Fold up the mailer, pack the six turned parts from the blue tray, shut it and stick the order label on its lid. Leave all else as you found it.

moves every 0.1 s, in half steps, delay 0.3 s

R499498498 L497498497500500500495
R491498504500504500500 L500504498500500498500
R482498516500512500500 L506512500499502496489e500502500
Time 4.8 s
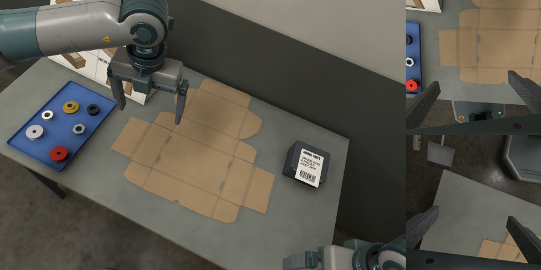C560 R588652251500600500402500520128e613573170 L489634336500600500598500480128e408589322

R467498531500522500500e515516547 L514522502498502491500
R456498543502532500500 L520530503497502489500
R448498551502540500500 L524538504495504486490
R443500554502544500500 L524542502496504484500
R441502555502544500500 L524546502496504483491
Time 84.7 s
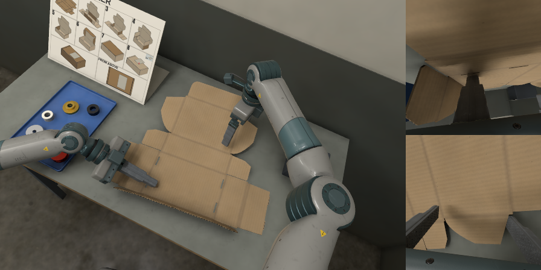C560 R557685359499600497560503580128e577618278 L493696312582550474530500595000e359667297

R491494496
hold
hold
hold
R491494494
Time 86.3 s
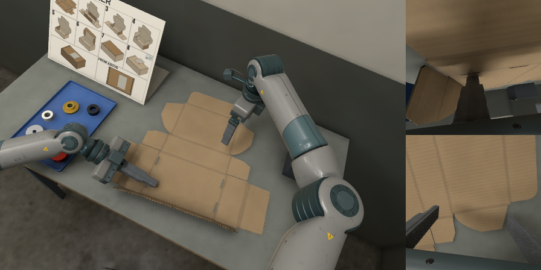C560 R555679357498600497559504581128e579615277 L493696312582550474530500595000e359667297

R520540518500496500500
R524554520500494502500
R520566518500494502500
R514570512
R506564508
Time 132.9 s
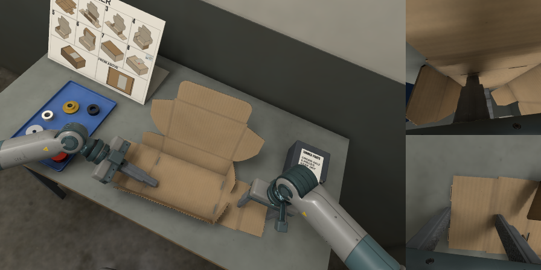C560 R571698295495600502407494535084e616622221 L493696312582550474530500595000e359667297

R494498500
R491498502
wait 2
R491498504497500503500
R491496504492498506500
R491496504490498508500
R491496504487498509500
R491496502487500509500
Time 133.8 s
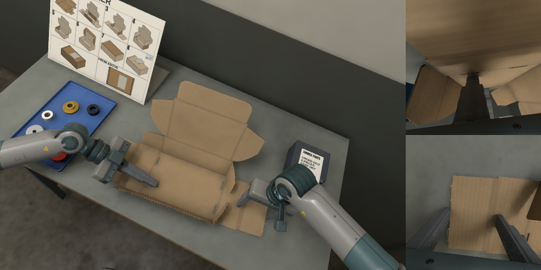C560 R570698295494600500406495535085e615622222 L493696312582550474530500595000e359667297

R491496502487500509500
R491496502490500508500
R491496502490498508500
R489498501490500508500
R489496501488500507500
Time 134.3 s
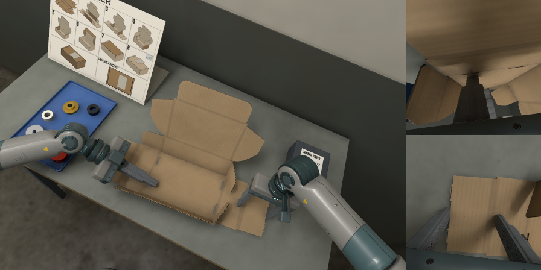C560 R570698295490599491406494535085e614622226 L493696312582550474530500595000e359667297

hold
R489498501495500505500
hold
hold
hold
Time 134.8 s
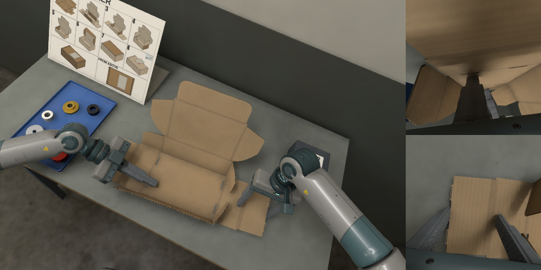C560 R570697295488598484406494535085e613623229 L493696312582550474530500595000e359667297

R491498504497500505500
R491498504494500507500
R491496504490500508500
R491494504489500510500
R491496504489500510500
R491496504489498510500
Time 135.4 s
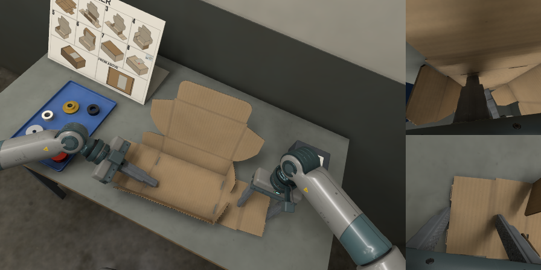C560 R570697295486597482406493534085e612623231 L493696312582550474530500595000e359667297

R491496504487498509500
R492496506487498509500
R493496504487500509500
R493496502490500508500
R491496502492500506500
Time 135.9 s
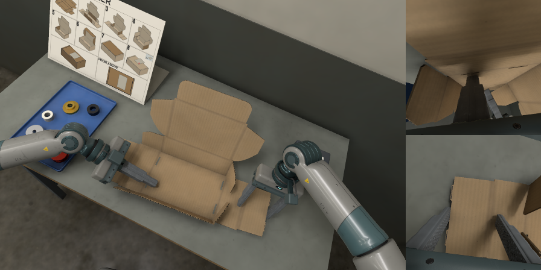C560 R570697295482595473406492534085e610624235 L493696312582550474530500595000e359667297

hold
hold
hold
hold
R493498502497500503500
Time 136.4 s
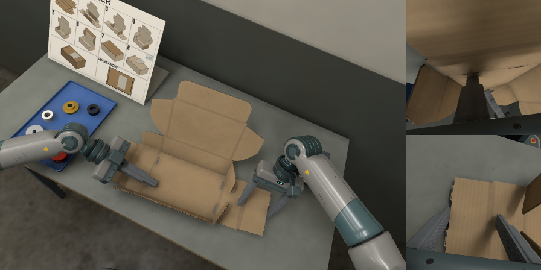C560 R570696296479592467406491534085e609624237 L493696312582550474530500595000e359667297

R493498502494500507500
R493496502492500508500
R491496502490500508500
R493496502490500508500
R493496502490498508500
R493496502490498508500
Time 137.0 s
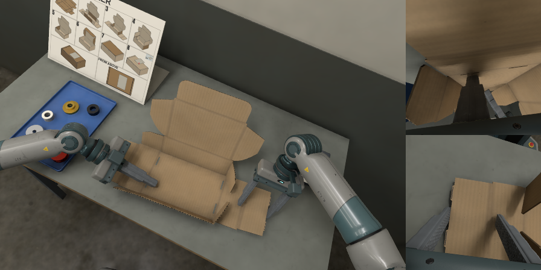C560 R570696295477590464407490534084e608625239 L493696312582550474530500595000e359667297

R493496502490498508500
R493498502490500508500
R493498502490500508500
hold
hold
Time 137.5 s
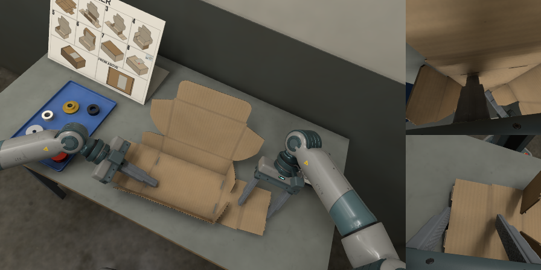C560 R570696295474586457407489534085e606626243 L493696312582550474530500595000e359667297

hold
hold
R493494502503498505500
R494490500504498507500
R494488500505496512500
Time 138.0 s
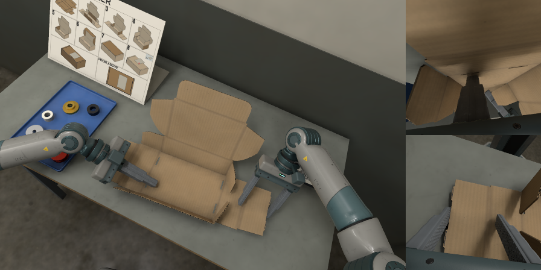C560 R570696295472584453407488534084e605627245 L493696312582550474530500595000e359667297

R493488502507496512500
R495488503507496512500
R495488503507496512500
R495486503507496512500
R497486503507496512500
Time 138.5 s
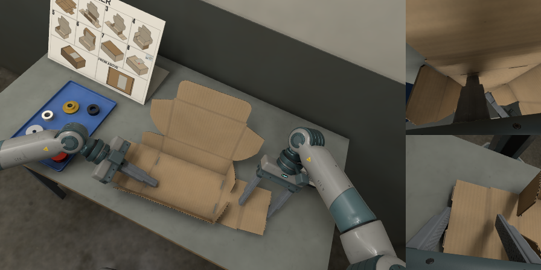C560 R570694295469584455407482531084e606626243 L493696312582550474530500595000e359667297

hold
hold
R496496501501498502500
R496498501
hold
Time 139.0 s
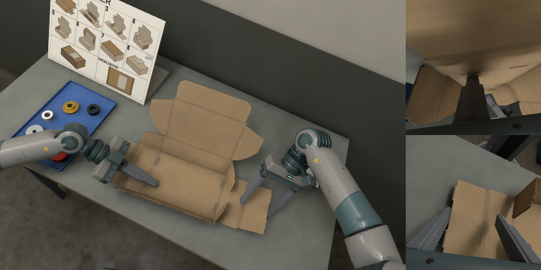C560 R570692296464583457407475528084e607626241 L493696312582550474530500595000e359667297

hold
R496494501503500503500
R496488501505500505500
R496484501508500508500
R496482501508500508500
R496482501508500510500
R496482501508500508500
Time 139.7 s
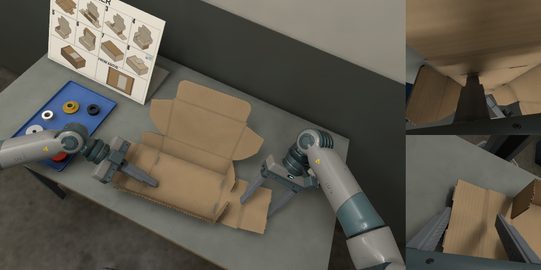C560 R569691296463583459408473527084e608626240 L493696312582550474530500595000e359667297

R494484499508500508500
R494484499508500508500
R496488499
hold
hold
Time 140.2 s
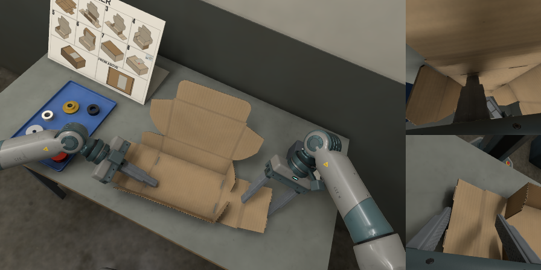C560 R569687295458583464410466526084e609625236 L493696312582550474530500595000e359667297

hold
R496492501504500501500
R495486503506502501500
R493482504509502504500
R491480504509504504500
R491480504511504505500
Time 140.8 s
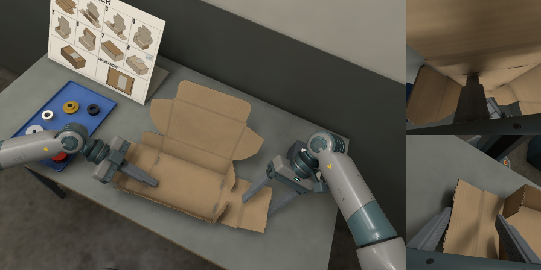C560 R569686295457583465410464525084e610624235 L493696312582550474530500595000e359667297

R491480504510504502500
R491480504510504502500
R491480504510502502500e508486484
hold
hold
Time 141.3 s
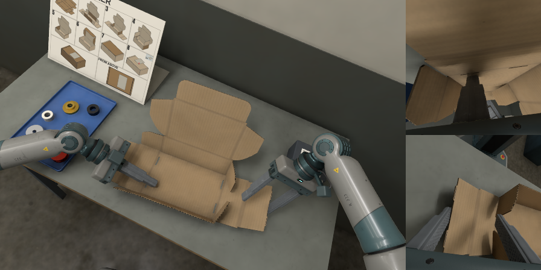C560 R567683296454584472412460524084e612623231 L493696312582550474530500595000e359667297

hold
hold
R493492502504502501500
R490486506506504500500
R486480507509504498500
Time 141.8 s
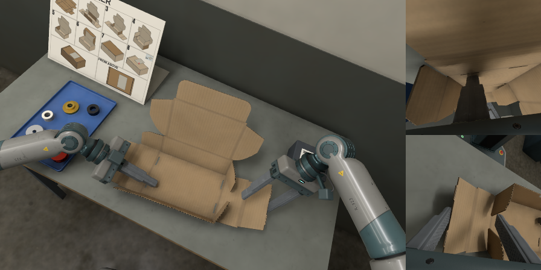C560 R567681296453585476412458524084e613621229 L493696312582550474530500595000e359667297

R484478506509504498500
R484476506511504499500
R484476504511504499500
R484478504511504499500
R487480503509504498500
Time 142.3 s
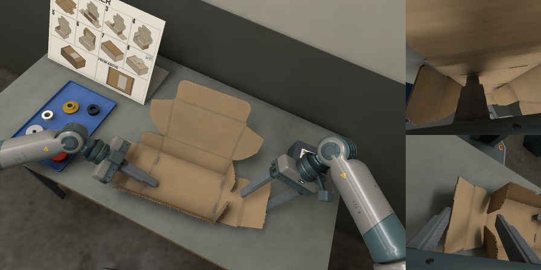C560 R565677297453586481413458524084e614620227 L493696312582550474530500595000e359667297

R491484504506504500500
hold
R496496501
hold
hold
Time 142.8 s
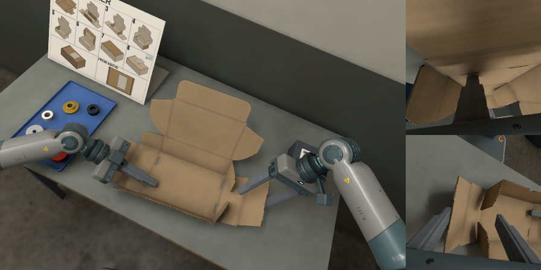C560 R563674298453588488413457524084e615619225 L493696312582550474530500595000e359667297

R494492500502502499500
R488486499506504500500
R480478499511508499500
R473472499513510497500
R468472504514510495500
R463474509514510493500
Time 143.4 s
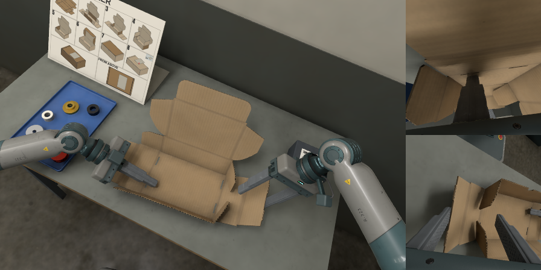C560 R562673298454588490413457524084e616618223 L493696312582550474530500595000e359667297

R457482514515512491500
R455490515515512491500
R457500516513510491500
R459508516510508492500
R461518515508508494500
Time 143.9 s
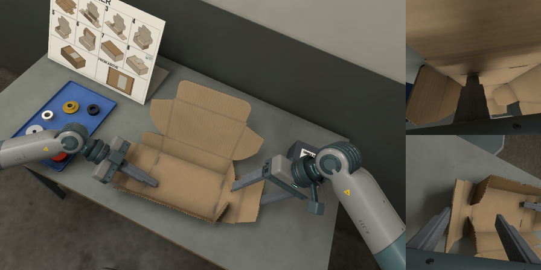C560 R555668299457590502413458526084e616616220 L493696312582550474530500595000e359667297

R461524515508506494500
R462530513504506493500
R464532513502504490500
R468534512499502489500
R470536511499500487500e485508542
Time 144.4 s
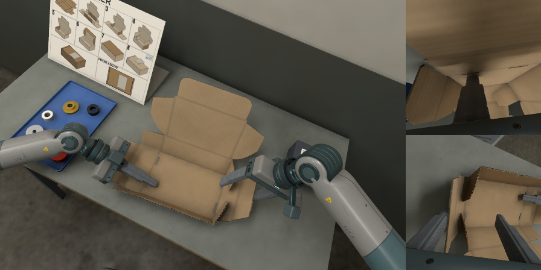C560 R548671302463592510412462529084e615618224 L493696312582550474530500595000e359667297

R470536511497500487500
R468534511495500486500
R468530511492500482500
R468528511492500475500
R468524511489500468500
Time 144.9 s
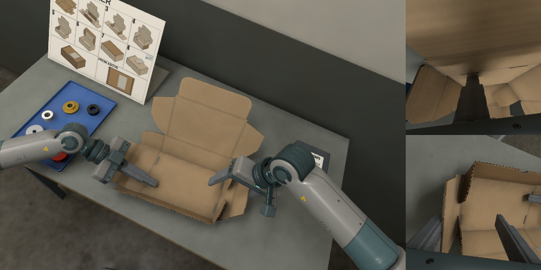C560 R542677304471595510410470530084e612620232 L493696312582550474530500595000e359667297

R470518511490500466500
R475514510490500466500
R482508508491500471500
R486504505
hold
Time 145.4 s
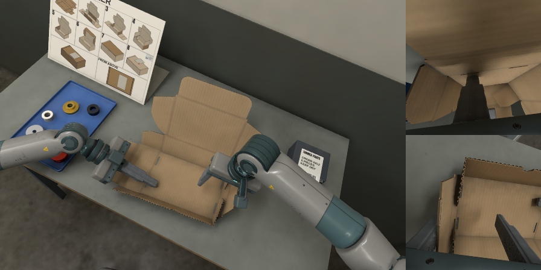C560 R536682306489599503406489531084e604620248 L493696312582550474530500595000e359668297

hold
hold
hold
R506484500501500504500
R513466497502500509500
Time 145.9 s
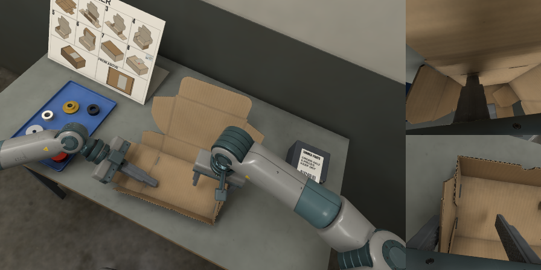C560 R534684307500600500405500531084e600620254 L493696312582550474530500595000e359668297

R526442496505500514500
R537428493506500518500
R549420488508500518500
R554418481506502516496
R557420479505504514500
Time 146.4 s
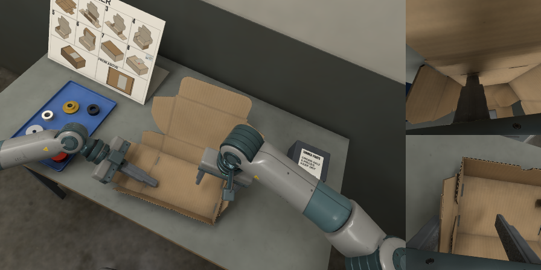C560 R537677306494600502405493531084e604617249 L493696312582550474530500595000e359668297

R554420483501508511481
R548424490498520508500e521464458
R538432495496530507490
R525450500494538507500
R510472502492542508493
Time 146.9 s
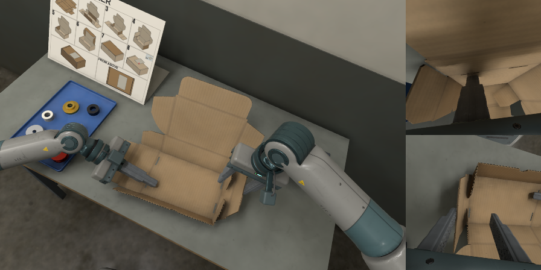C560 R548661303484599506408483535063e612611236 L493696312582550474530500595000e359668297

R497492505492544508500
R486504505491544510492
R478510505491544510500
R474512506491544510492
R471514507491544510500
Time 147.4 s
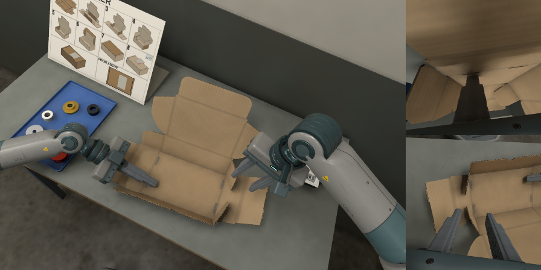C560 R550655303481598506422481560038e613608233 L493696312582550474530500595000e359667297

R471518509491544510492
R469520509493544511500
R467522508493542511492
R467524506493542511500
R467526506493542511495
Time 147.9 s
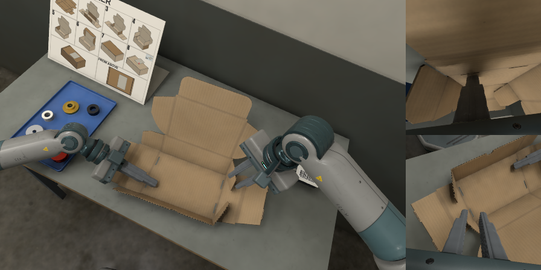C560 R545658305476597507445481581022e612610235 L493696312582550474530500595000e359667297

R470528505491544512500e500510500
R470530505491544512500
R472534505490542514500
R474536506488542514500
R475542508488542514500
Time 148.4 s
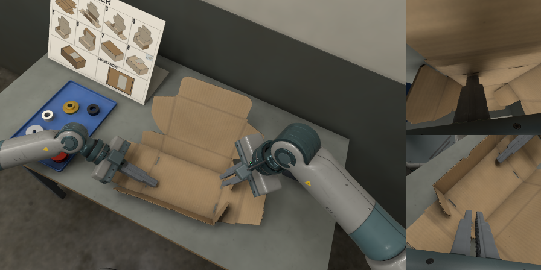C560 R539663306471595509472482594008e612612235 L493696312582550474530500595000e359668297

R475546510488542514492
R475552510488542514500
R475556510488542514500
R477560511488540514500
R477566511489538512500
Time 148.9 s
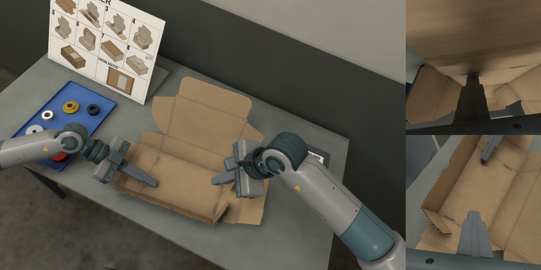C560 R534672307465593511502489599000e611617235 L493696312582550474530500595000e359668297

R478576507491530510500
R480584505494524509500
R485584502494518507500
R489574501497514505500e492530500
R493550502
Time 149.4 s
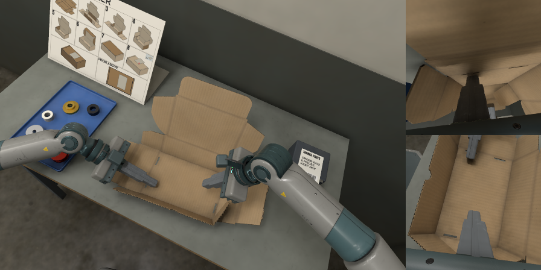C560 R530685309461591513526497597000e610624235 L493696312582550474530500595000e359668297

hold
hold
R500504500
hold
R500500500
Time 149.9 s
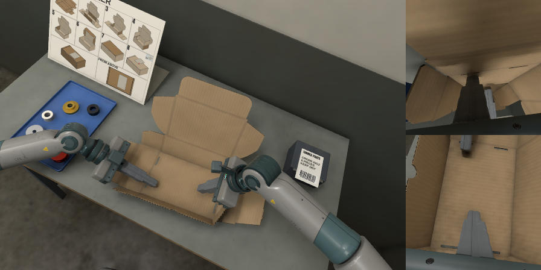C560 R528695309460590514532500595000e609628235 L493696312582550474530500595000e359667297

R500500500
R500504500
R500510500
R500516500
R498518500
R498520500
